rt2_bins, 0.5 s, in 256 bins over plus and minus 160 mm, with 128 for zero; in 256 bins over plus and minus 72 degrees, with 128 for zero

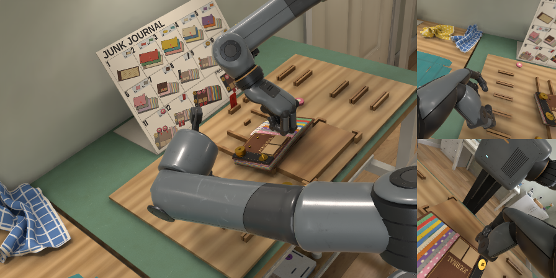R 452 91 912, -1 2 -100, -100 3 1, 0, tips 35 47 86, 23 35 118, 6 43 75, -13 40 67. L 503 348 943, -12 -62 -78, -86 -33 39, 18, tips 17 -22 107, 26 -70 109, 6 -44 75, -13 -40 67. Base. Camera 58 866 1581, 49 -63 -61, -84 -52 -14

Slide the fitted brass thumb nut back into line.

0 139 117 127 127 128 158 255 128 127 128 128 127 127 128 128 128 128 128 128 128 128 128 128 128 128 205 128 128 128 128 128 128 128 128 128 128 128 128 128 128 128
